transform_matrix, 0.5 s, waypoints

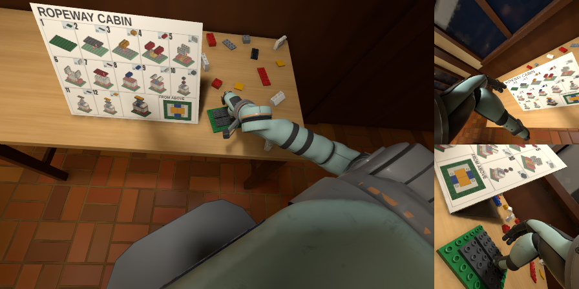R 447 -308 745, 26 -16 -95, 96 -10 27, 36, tips 13 15 104, 18 63 105, 4 64 105. L 468 3 1179, 0 0 -100, -100 0 0, 81, tips 13 10 103, 18 -89 104, 3 -90 105. Base. Head -30 55. Camera 154 -37 1279, 32 -29 -90, -49 -87 10
right matrix: 0.136 0.957 0.258 0.447 0.983 -0.098 -0.156 -0.308 -0.124 0.275 -0.953 0.745; gripper: 0.036; thumb: 0.013 0.015 0.104; index: 0.018 0.063 0.105; middle: 0.004 0.064 0.105
left matrix: 0.001 -1.000 0.001 0.468 -1.000 -0.001 0.002 0.003 -0.002 -0.001 -1.000 1.179; gripper: 0.081; thumb: 0.013 0.010 0.103; index: 0.018 -0.089 0.104; middle: 0.003 -0.090 0.105
base: 0.000 0.000 0.000
head: -0.524 0.960

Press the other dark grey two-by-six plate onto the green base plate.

right matrix: 0.214 0.976 0.033 0.451 0.977 -0.213 -0.025 -0.308 -0.018 0.038 -0.999 0.753; middle: 0.004 0.063 0.105
left matrix: 0.001 -1.000 0.002 0.468 -1.000 -0.001 0.002 0.003 -0.002 -0.002 -1.000 1.179
head: -0.522 0.959
